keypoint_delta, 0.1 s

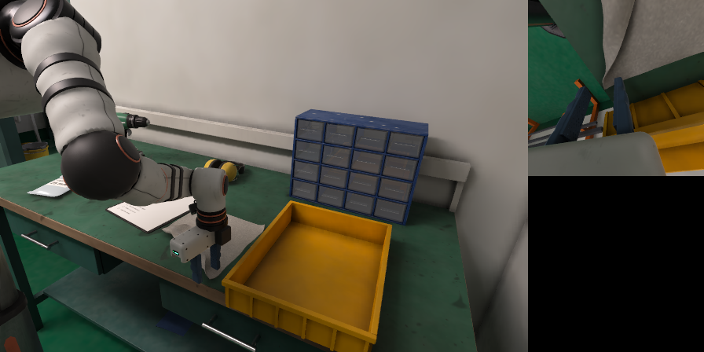R -101 477 577, 0 100 -1, 58 1 82, 46. Camera 1329, 1 39 92, 100 -4 0

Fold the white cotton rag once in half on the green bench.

R499515498498502502498500503
